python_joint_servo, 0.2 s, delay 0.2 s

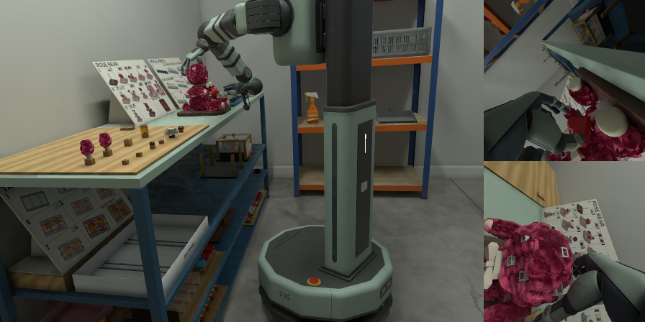R joints 108 -4 32 39 2 -42 -68, 688 7 966, 19 -7 -98, 35 94 0, 81, tips 13 -11 103, 18 86 105, 3 90 105, -11 90 102. L joints 89 -4 44 97 2 92 -126, 541 -29 869, 86 49 -13, -50 86 -4, 44, tips 16 -14 105, 18 -65 105, 4 -76 95, -11 -64 91. Torso joints 707. Base. Camera -676 1108 1026, 67 -68 -28, -72 -69 -7
right.servo_j([1.877, -0.073, 0.552, 0.681, 0.034, -0.740, -1.195])
right.gripper.move(0.081)
right.move_thumb(0.013, -0.011, 0.103)
right.move_index(0.018, 0.086, 0.105)
right.move_middle(0.003, 0.090, 0.105)
right.move_ring(-0.011, 0.090, 0.102)
left.servo_j([1.558, -0.068, 0.770, 1.696, 0.034, 1.610, -2.197])
left.gripper.move(0.044)
left.move_thumb(0.016, -0.014, 0.105)
left.move_index(0.018, -0.065, 0.105)
left.move_middle(0.004, -0.076, 0.095)
left.move_ring(-0.011, -0.064, 0.091)
torso.move(0.707)
base.move(0.000, 0.000, 0.000)

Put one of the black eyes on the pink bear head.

right.servo_j([1.878, -0.073, 0.552, 0.681, 0.034, -0.739, -1.195])
right.move_thumb(0.013, -0.010, 0.103)
right.move_index(0.019, 0.089, 0.104)
left.servo_j([1.548, -0.082, 0.743, 1.646, 0.036, 1.579, -2.184])
left.gripper.move(0.049)
left.move_index(0.018, -0.066, 0.105)
left.move_middle(0.004, -0.086, 0.095)
left.move_ring(-0.011, -0.073, 0.092)
